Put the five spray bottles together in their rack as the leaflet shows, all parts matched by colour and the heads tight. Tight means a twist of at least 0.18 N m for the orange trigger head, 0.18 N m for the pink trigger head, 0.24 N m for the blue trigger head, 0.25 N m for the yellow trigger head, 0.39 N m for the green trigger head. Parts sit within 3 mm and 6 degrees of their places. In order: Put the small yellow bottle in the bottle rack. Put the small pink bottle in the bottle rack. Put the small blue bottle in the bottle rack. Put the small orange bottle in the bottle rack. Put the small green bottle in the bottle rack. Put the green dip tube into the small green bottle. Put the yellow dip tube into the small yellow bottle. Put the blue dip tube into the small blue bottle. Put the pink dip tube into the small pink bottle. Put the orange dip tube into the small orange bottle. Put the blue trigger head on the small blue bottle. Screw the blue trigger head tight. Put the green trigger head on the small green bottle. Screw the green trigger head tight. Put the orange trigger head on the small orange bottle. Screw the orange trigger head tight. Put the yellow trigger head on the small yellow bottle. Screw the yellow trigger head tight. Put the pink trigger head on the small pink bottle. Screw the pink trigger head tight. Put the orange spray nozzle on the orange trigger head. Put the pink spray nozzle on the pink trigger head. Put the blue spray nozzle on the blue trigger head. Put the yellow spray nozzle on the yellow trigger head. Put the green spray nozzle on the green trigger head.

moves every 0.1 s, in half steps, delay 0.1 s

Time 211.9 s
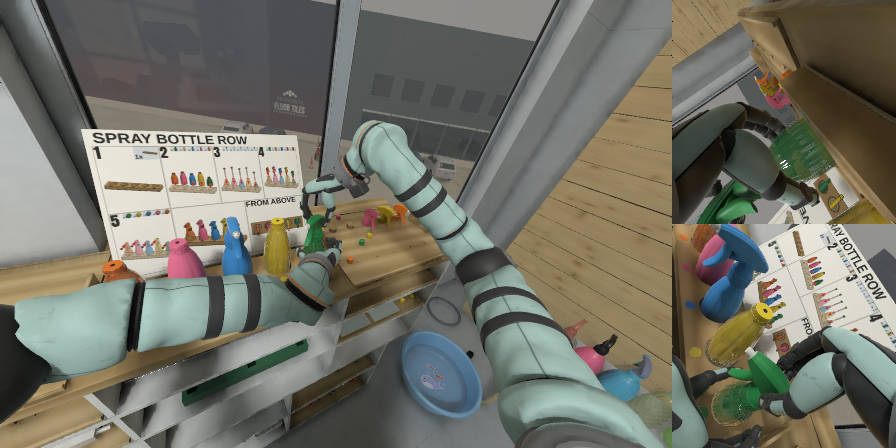C533 R502569356500600500407500538019t513517604i518549606m503549605e581564324 L504590357454529584412500452066t512500604i518421605m503422606e447553268 E469519

R500498498500492500500i500494500m500495500 L502494490
R500498496500482500500i500494500m500495500 L505492484
R500498496500470500500t500505500i500498499m500499500 L511490473
R500498498500460500500t500512498i500495497m500499498 L516486463
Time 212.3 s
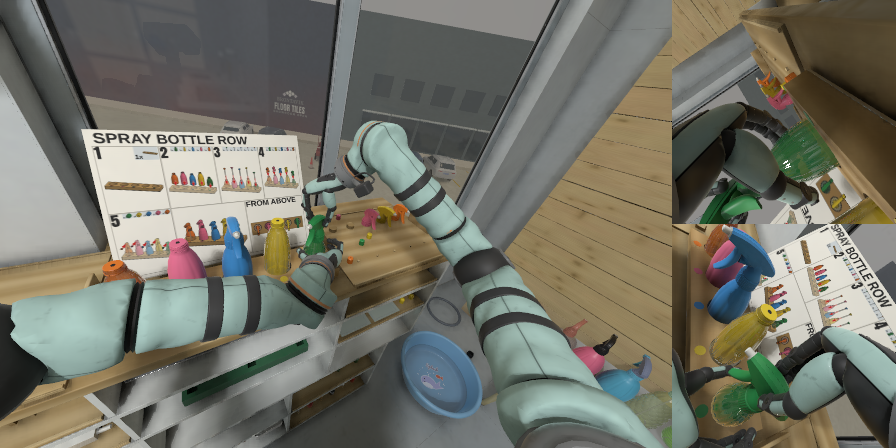C533 R502569356500600500404500528016t513516605i518546606m503545606e580565324 L505589355454529584412500452065t512500604i518422605m503422606e447553268 E469519

R500498498500454500500t500518496i499491495m500498498 L516486459
R502498496502454500500t500519495i499489494m500496497 L516486461
R502496496502454500500t501519495i499487494m501493497 L513488469
R500496498500454500500i499487495e464500510 L509490480
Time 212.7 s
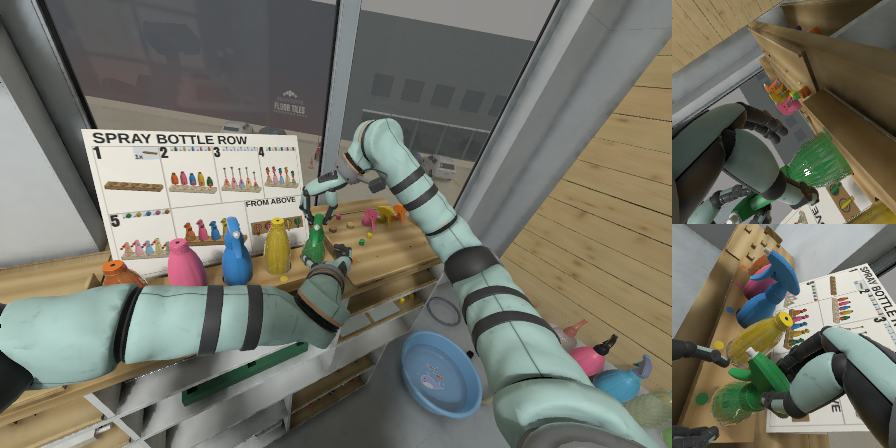C533 R502570356499600500401499489014t512519604i518546605m503546605e575565325 L510586346454529584412500452065t512500604i518422605m503422606e446552268 E469519

R500496498500454500500 L503494488
R500498498500456498500t502519495
R500498498500464498500
R500496496500474500500
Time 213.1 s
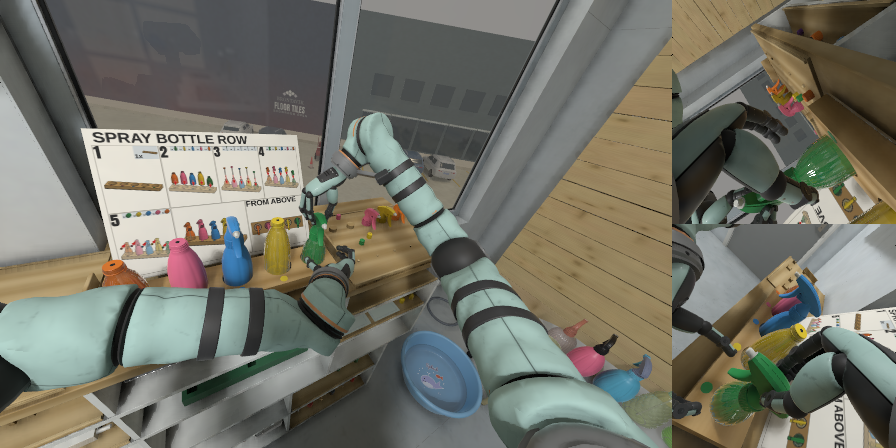C533 R503569356500600500410500457013t512519604i517545606m504545605e569563327 L510586345454529584412500452065t512500604i518422605m503422606e446552268 E469519

R500496496500488500500
hold
hold
R500496498502500500500t502514497i500490496m500495498
Rt501505499i500497499m500498499
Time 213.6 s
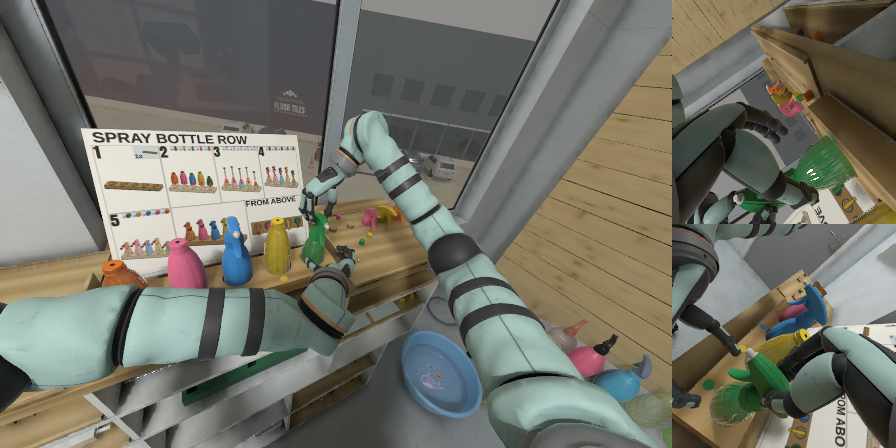C533 R503569356500600500412500452014t512519604i517545606m504545605e568562327 L510586345454529584412500452065t512500604i518422605m503422606e446552268 E469519

R500498496t500499500i500501500m500501500
Rt500499500i499501500
Rt500499500i499502500m500502500
Rt500498500i499502500m500503500
Rt500495500i500507500m500508500
